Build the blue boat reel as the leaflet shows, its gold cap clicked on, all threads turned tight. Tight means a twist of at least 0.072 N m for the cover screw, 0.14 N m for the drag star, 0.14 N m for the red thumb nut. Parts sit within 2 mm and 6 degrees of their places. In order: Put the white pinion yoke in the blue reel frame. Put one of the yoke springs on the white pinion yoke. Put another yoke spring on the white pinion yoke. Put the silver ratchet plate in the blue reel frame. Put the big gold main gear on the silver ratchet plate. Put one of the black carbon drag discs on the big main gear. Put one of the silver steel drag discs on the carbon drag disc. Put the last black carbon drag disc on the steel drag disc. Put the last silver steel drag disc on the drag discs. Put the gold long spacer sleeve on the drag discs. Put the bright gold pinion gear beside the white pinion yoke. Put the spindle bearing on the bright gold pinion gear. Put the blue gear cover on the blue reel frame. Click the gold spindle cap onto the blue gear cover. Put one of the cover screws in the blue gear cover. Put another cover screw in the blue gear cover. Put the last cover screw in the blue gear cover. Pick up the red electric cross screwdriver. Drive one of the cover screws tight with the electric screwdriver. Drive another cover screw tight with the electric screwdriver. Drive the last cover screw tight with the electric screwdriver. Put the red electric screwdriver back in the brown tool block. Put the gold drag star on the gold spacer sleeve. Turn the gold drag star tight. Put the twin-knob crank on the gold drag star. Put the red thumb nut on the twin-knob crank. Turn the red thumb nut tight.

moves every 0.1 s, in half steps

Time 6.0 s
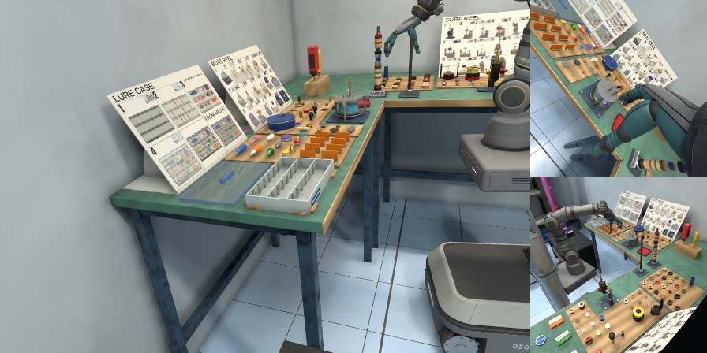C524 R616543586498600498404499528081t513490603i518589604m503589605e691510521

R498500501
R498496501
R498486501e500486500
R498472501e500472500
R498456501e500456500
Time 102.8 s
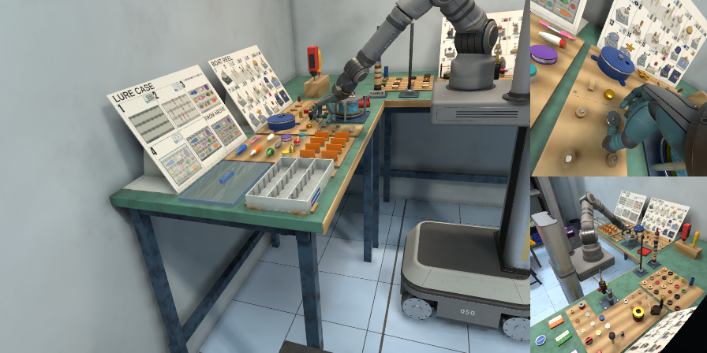C524 R543594571481597486438499579023t513515590i513564591m505537562e625497539

hold
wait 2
R500500500
R502502499
hold
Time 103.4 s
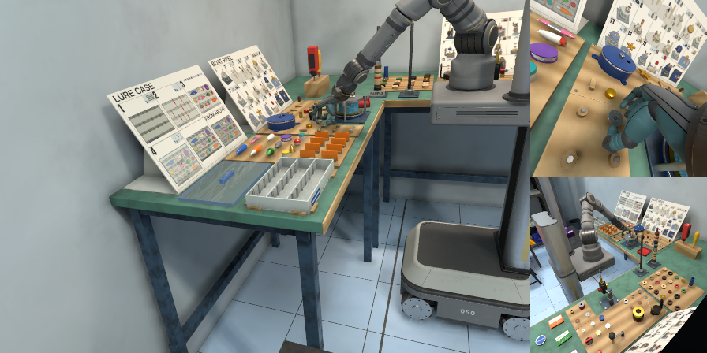C524 R543595570481597486438499579023t513515590i513564591m505537562e625498539

hold
hold
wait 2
Rt501504500i500495500
hold
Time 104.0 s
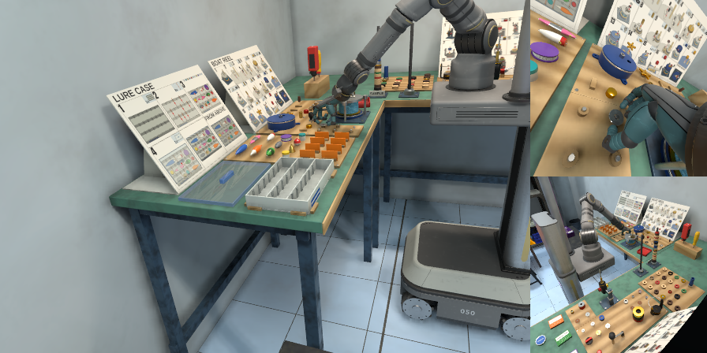C524 R543595570481597486438499579021t513516590i514562591m505537562e625498539

hold
Ri501495500
Ri500495500
Rt500502500
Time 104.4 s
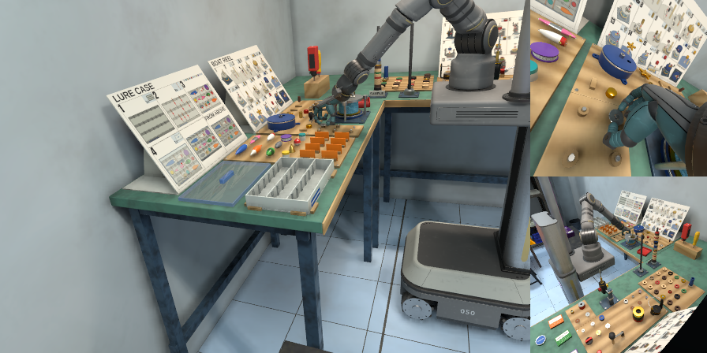C524 R543595570481597486438499579015t514519590i514557591m505537562e625498539

Rt500503500i500495500
Rt501504500i501495500
Rt501504500i500501500
Ri500501500
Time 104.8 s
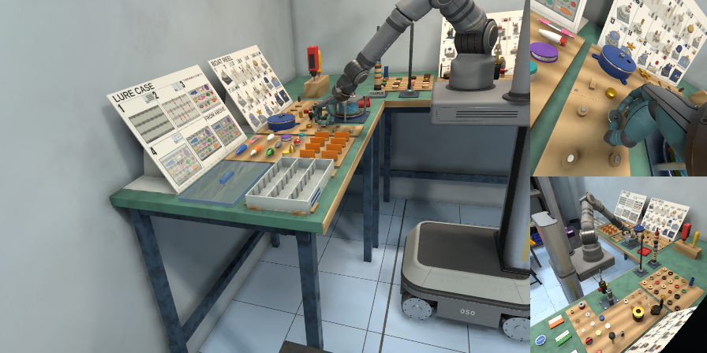C524 R543595570481597486438499579012t514522590i515555592m505537562e625498539

Rt500501500i500497499
Rt500502499i501494498m500500497
Ri501493498
Rt500504499i501493498
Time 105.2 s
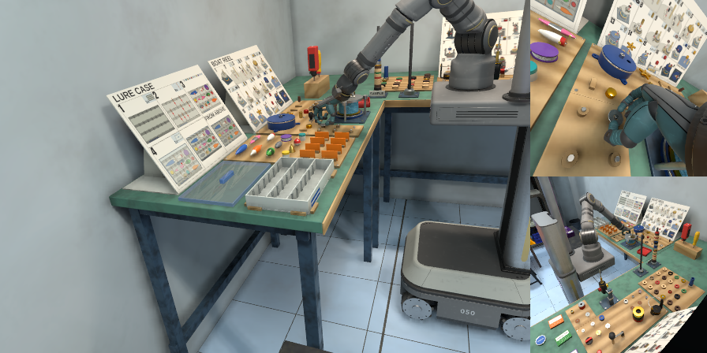C524 R543595570481597486438499579011t514522591i515555592m505537560e625498539

Rt500504498m500500497
hold
Rm500500497
hold
Rm500500497
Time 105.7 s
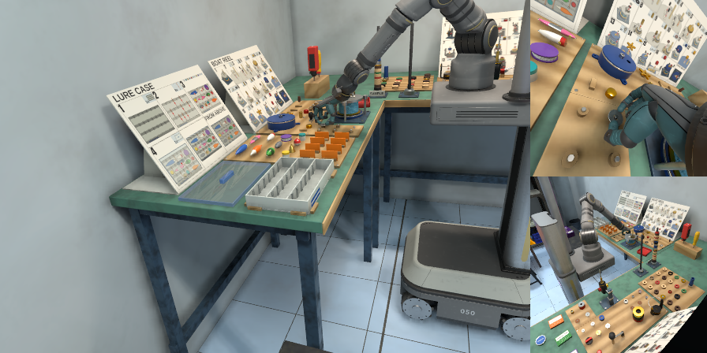C524 R543595570481597486438499579011t514522591i514555592m505537556e625498539

R500496500e500494507
R500490500e502490511
R505472507500498500500m500500498e510474522
R512450514500496500500e523456537
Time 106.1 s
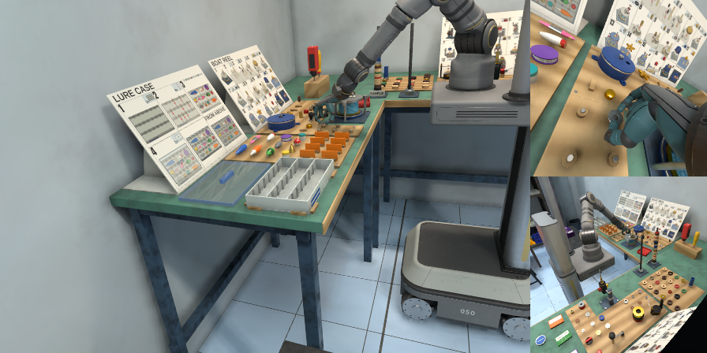C524 R544593571481597486438499578011t514522591i514555593m505537554e625496540

R525428529500490500500e538434556
R539416543500482500500e555422577
R550408555500476500500
R557408563500474500500
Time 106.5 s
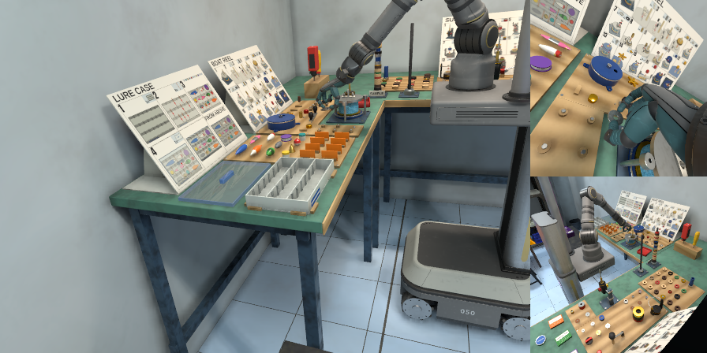C524 R549580577483597484431499573011t514522591i514555593m505537553e632485550

R558408564500472500500
R561408565500472500500
R554418558500474500500
R540438545500480500500
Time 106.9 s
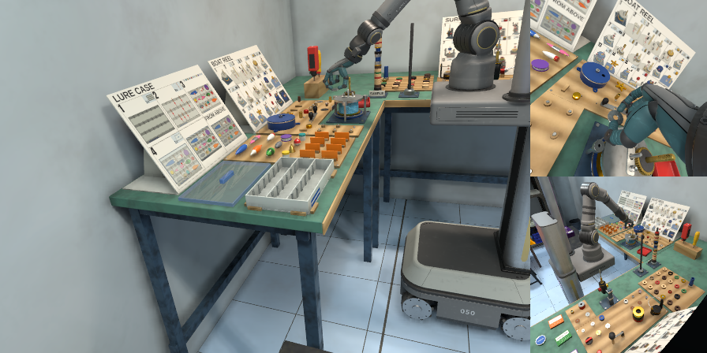C524 R558567586485597482422499562011t514522591i514555593m505537553e647476567

R528460530
R518476519500492500500
R513482515500494500500
R513484515500494500500
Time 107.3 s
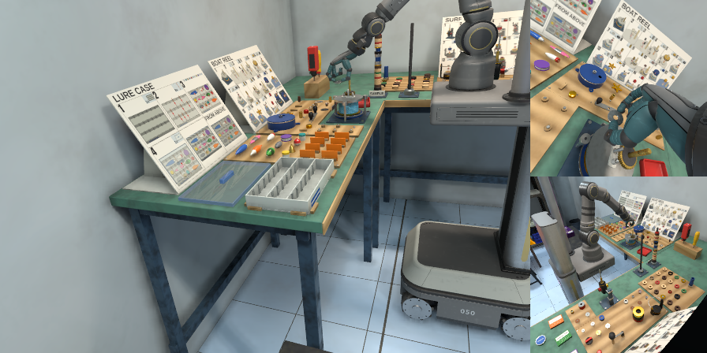C524 R561563589485597481419499558011t514522591i514555593m505537553e653474570

R513484515499494498500
R513484515499494498500
R513486515499494498500
R513486515499494498500
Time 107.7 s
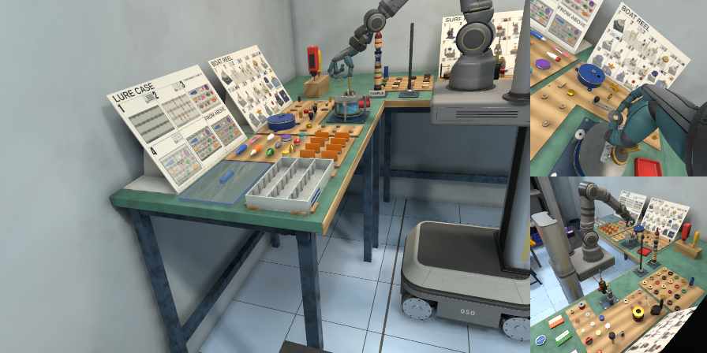C524 R563561591487597481417500556011t514522591i514555593m505537553e656473572

R515486519499492498500
R520486523500492500500
R524486527498490501500
R526486531498490501500
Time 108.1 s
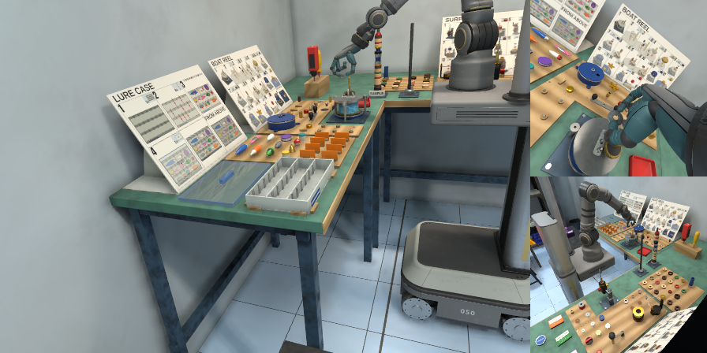C524 R566559594488597480415500552011t514522591i514555593m505537553e660473576

R527488532498490501500
R527488532500490500500e542506547
R527496532501490502500e539510551
R527512532500492500500e532512553
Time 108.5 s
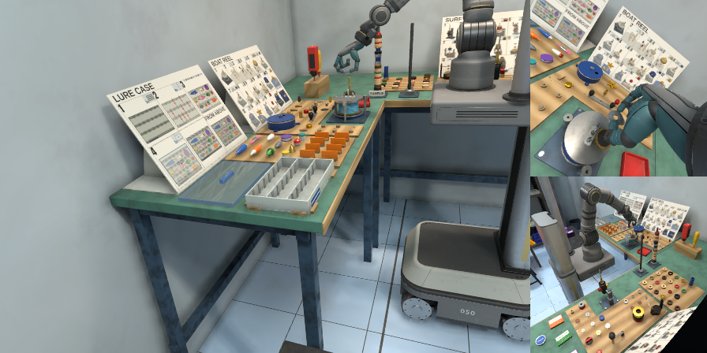C524 R570558599489597480412500547011t514522591i514555593m505537553e666474583

R524522527500492500500
R516522520
hold
hold
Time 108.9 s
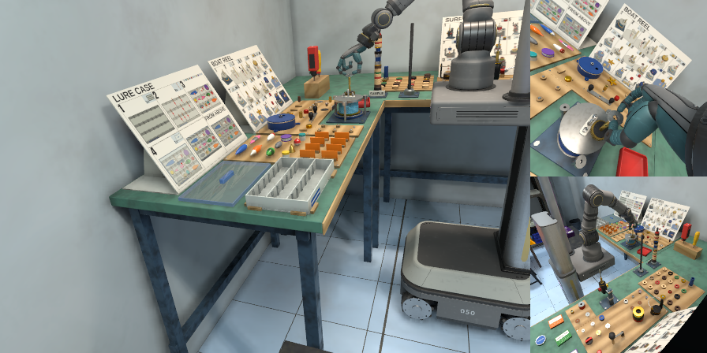C524 R573561601489597479411500545011t514522591i514555593m505537553e669475589

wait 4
R500500500
R499500498
hold
hold
R498500501
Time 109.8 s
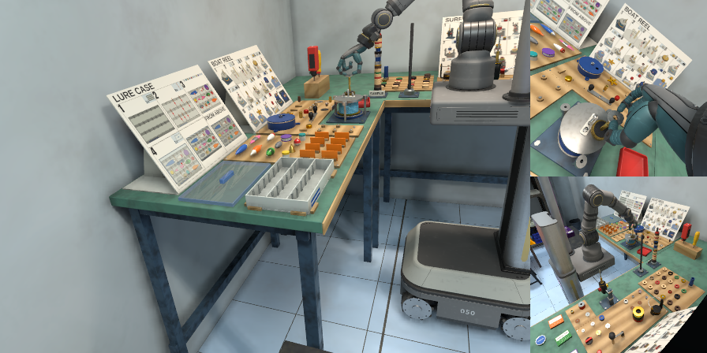C524 R573561601490597479411500545011t514522591i514555593m505537553e669475589

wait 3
R501502502
R502504503
R502506503
Rt499504498m500501499e501504509
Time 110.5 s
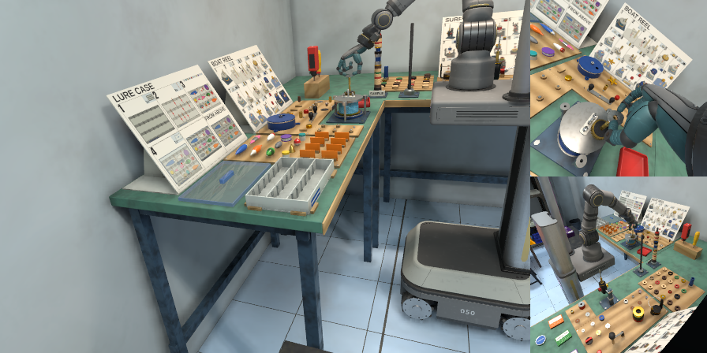C524 R573561601490597479411500545011t514522591i514555593m505537553e668475589

R498504501
R498504501
R498504501
Re501504509
